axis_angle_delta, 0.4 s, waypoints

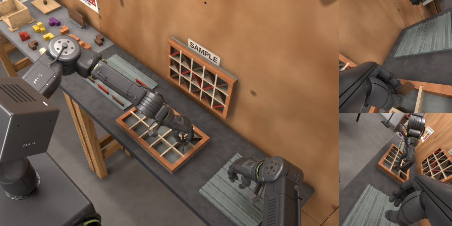R 500 -254 130, 0 0 -100, 17 99 0, 14, tips 13 26 104, 20 53 105, 5 53 105, -9 33 55, -17 33 50. L 527 -14 56, 0 -9 -100, -74 67 -6, 1, tips 12 -32 104, 21 -46 105, 5 -47 105, -9 -35 47, -18 -35 43. Base. Camera 41 -435 995, 45 45 -78, 71 -70 0

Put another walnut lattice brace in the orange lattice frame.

right position: 0.0 0.1 0.0; rotation: 0.09 -0.20 0.98 0.2; gripper: 1.4; thumb: 0.0 0.0 0.0; index: 0.0 0.0 0.0; middle: 0.0 0.0 0.0; ring: 0.0 0.0 0.0; little: 0.0 0.0 0.0
left position: 0.0 -0.4 -0.4; rotation: -0.67 -0.30 -0.68 0.6; gripper: 0.0; thumb: 0.2 -1.2 -0.5; index: -0.2 0.7 -0.3; middle: -0.1 0.6 -0.3; ring: 0.1 0.1 0.1; little: 0.1 0.1 0.0
base: 0.0 0.0 0.0
